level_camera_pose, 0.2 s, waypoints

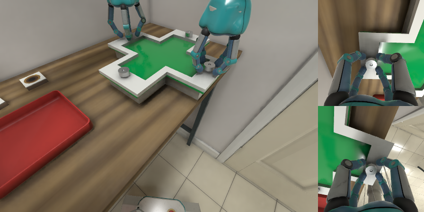R 117 171 274, -1 100 0, 41 0 -91, 36, tips 0 -25 124, 25 0 123, 0 24 123, -24 0 123. L -97 171 454, 0 100 0, 99 0 13, 36, tips 0 25 123, 25 0 123, 0 -25 123, -24 0 123. Base. Head 5 49. Camera 242, 0 76 65, 100 0 0
R529543318499600500541500409036t500500500i500500500m500500500r500500500 L476543364500600500599500513036t500500500i500500500m500500500r500500500 B500500500 E500500

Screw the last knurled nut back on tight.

R529543318499600501579501438036 L476543364500600500582500557036i499500500
